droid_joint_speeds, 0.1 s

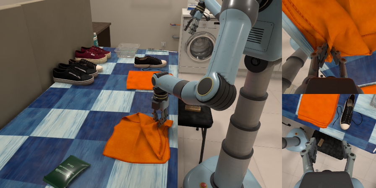R joints 47 5 74 29 -108 -61, 620 -191 1049, 18 39 -90, 94 -35 3, 75. L joints -29 38 111 34 -78 121, 217 397 765, 0 -1 -100, 95 31 -1, 7. Torso joints 533. Camera -406 968 1391, 70 -52 -49, -59 -81 1

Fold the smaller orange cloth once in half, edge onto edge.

[0.00, 0.00, 0.00, 0.00, 0.00, 0.00, 0.28, 0.00, 0.00, 0.00, 0.00, 0.00, 0.00, 0.96, 0.000]
